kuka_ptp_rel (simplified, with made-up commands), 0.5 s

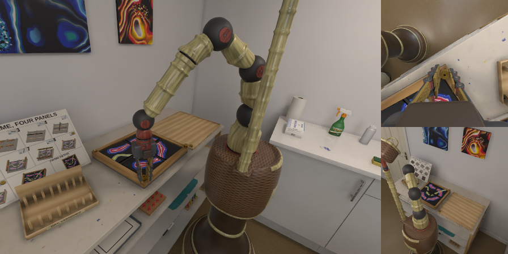R joints -53 13 36 96 1 34 -99, 342 417 935, 0 1 -100, 48 88 0, 24. Torso joints 269. Base. Camera -106 883 1515, 41 -79 -45, -86 -51 10

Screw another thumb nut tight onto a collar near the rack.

PTP_REL {A1 0.19, A2 0.50, A3 -0.21, A4 -0.59, A5 -0.54, A6 -0.23, A7 62.49}
GRIP(14.6)
